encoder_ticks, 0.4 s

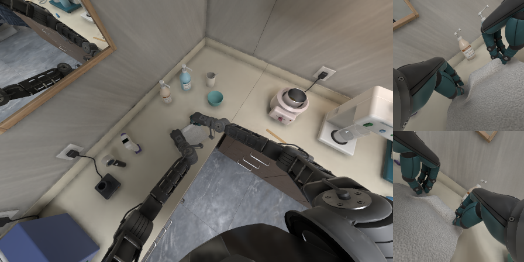R joints 16 35 -42 80 76 -11 -40, 579 -160 920, 37 27 -89, 73 51 46, 1, tips 16 36 125, 22 52 126, 3 52 126, -13 47 122. L joints 22 3 -65 72 -45 -67 92, 539 -38 918, 46 7 -89, -87 -17 -46, 2, tips 15 -36 124, 21 -54 126, 4 -51 126, -13 -48 122. Torso joints 557. Base. Camera 213 -24 1697, 35 -16 -92, -41 -91 0
2229,2441,1573,2964,2908,1921,1595,1,16,36,125,22,52,126,3,52,126,-13,47,122,2296,2077,1306,2865,1533,1287,3092,2,15,-36,124,21,-54,126,4,-51,126,-13,-48,122,557,0,0,2048

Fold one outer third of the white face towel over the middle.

2227,2454,1551,2954,3134,1959,1382,0,16,54,119,20,40,122,4,45,123,-12,47,122,2292,2074,1289,2847,1491,1284,3131,0,16,-50,120,20,-43,122,4,-45,123,-12,-47,122,557,0,0,2048
